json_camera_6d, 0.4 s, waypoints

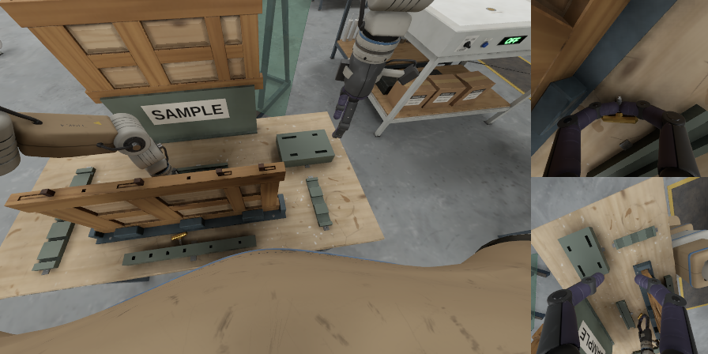R 169 -127 416, -1 49 87, -24 85 -48, 45, tips 0 -31 146, 0 30 146. L -301 75 657, 6 58 81, -81 -44 38, 0, tips 0 8 129, 0 -8 130. Base. Camera 610, 0 -49 -87
{"right": {"position": [0.169, -0.127, 0.416], "rotation": [0.971, 0.211, -0.112, -0.239, 0.846, -0.477], "gripper": 0.045, "thumb": [0.000, -0.031, 0.146], "index": [0.000, 0.030, 0.146]}, "left": {"position": [-0.301, 0.075, 0.657], "rotation": [-0.581, 0.680, -0.447, -0.811, -0.442, 0.382], "gripper": 0.000, "thumb": [0.000, 0.008, 0.129], "index": [0.000, -0.008, 0.130]}, "base": [0.000, 0.000, 0.000]}

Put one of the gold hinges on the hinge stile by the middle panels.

{"right": {"position": [0.168, -0.127, 0.416], "rotation": [0.971, 0.210, -0.112, -0.238, 0.847, -0.475], "gripper": 0.045, "thumb": [0.000, -0.031, 0.146], "index": [0.000, 0.031, 0.146]}, "left": {"position": [-0.299, 0.071, 0.650], "rotation": [-0.580, 0.680, -0.449, -0.813, -0.444, 0.378], "gripper": 0.000, "thumb": [0.000, -0.007, 0.119], "index": [0.000, 0.016, 0.112]}, "base": [0.000, 0.000, 0.000]}
